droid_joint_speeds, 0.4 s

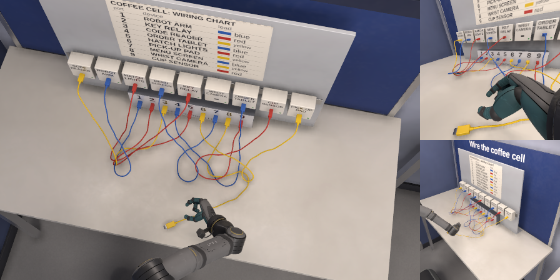R joints 42 39 -4 94 -115 -75 111, 459 -152 89, -8 76 -65, 99 10 0, 15, tips 12 20 104, 13 59 105, 5 36 62. Torso joints 507. Base. Camera 69 -300 1755, 36 7 -93, 19 -98 0

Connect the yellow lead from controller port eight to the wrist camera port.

[-0.08, 0.53, 0.02, -0.68, -0.37, -0.49, -0.15, 0.82, 0.000, 0.000, 0.000, 0.000, 0.000, 0.000, 0.000, 0.000, 0.000, 0.000, 0.000, 0.000, 0.000]
